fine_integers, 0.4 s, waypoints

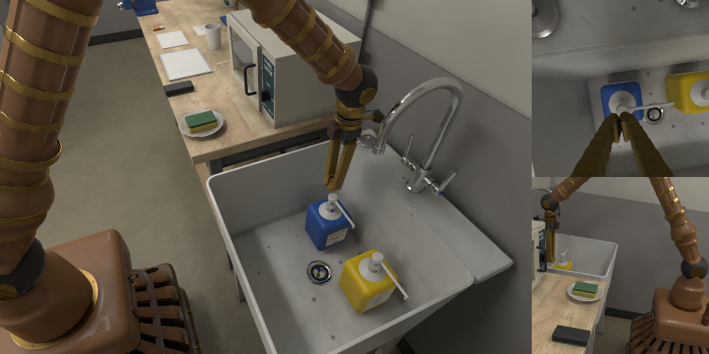R 838 -4 840, -2 1 -100, 0 -100 -1, 0. Camera 411 -513 1531, 26 64 -72, 92 -39 -1
83817,-411,84049,-31338,21,241,0

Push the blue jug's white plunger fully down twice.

84287,-987,82295,-31417,18,81,27
